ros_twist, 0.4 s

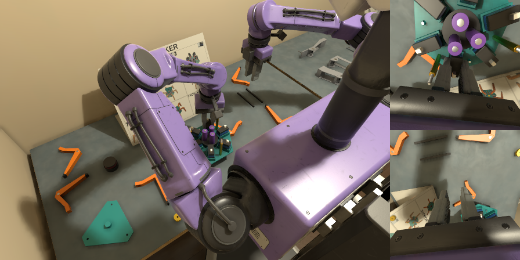R 439 -199 202, 0 0 -100, -100 1 0, 24. L 420 5 90, 1 1 -100, 51 86 2, 19. Base. Camera -47 360 745, 54 -35 -77, -56 -83 -2

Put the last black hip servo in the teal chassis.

right_twist: {linear: {x: 0.000, y: 0.000, z: 0.000}, angular: {x: 0.00, y: 0.00, z: 0.00}}
right_gripper: {position: 0.024}
left_twist: {linear: {x: 0.000, y: -0.001, z: -0.026}, angular: {x: 0.00, y: 0.00, z: 0.00}}
left_gripper: {position: 0.009}
cmd_vel: {linear: {x: 0.000, y: 0.000}, angular: {z: 0.000}}
